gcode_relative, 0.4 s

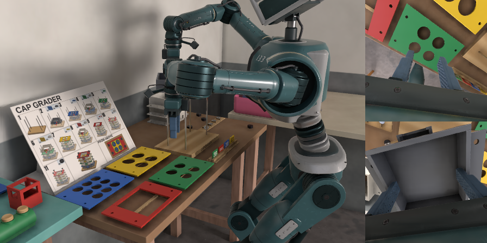R 449 -166 273, 1 -1 -100, -18 98 -1, 105. L 386 146 161, 0 0 -100, 0 -100 0, 45. Base. Camera 170 1263 584, 16 -93 -32, -99 -17 0

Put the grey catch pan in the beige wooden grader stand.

T1 G91 G1 X-50.9 Y19.2 Z-18.8 A0.1 B0.1 C-25.0 S107.9
